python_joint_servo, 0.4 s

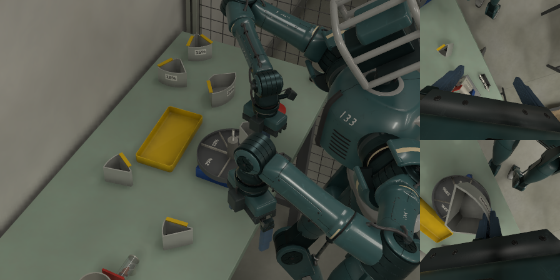R joints 111 35 -100 135 104 -80 58, 278 -94 172, 0 0 -100, -64 76 0, 3. L joints 130 59 -100 101 -65 109 -116, 401 298 346, 0 -1 -100, -33 94 -1, 110. Torso joints 412. Base. Camera 610 1084 1390, -11 -70 -71, -99 15 1
right.servo_j([1.934, 0.605, -1.739, 2.361, 1.817, -1.395, 1.007])
right.gripper.move(0.003)
left.servo_j([2.266, 1.028, -1.753, 1.763, -1.126, 1.900, -2.022])
left.gripper.move(0.110)
torso.move(0.412)
base.move(0.000, 0.000, 0.000)

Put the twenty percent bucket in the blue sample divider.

right.servo_j([1.923, 0.614, -1.753, 2.367, 1.795, -1.390, 1.004])
right.gripper.move(0.000)
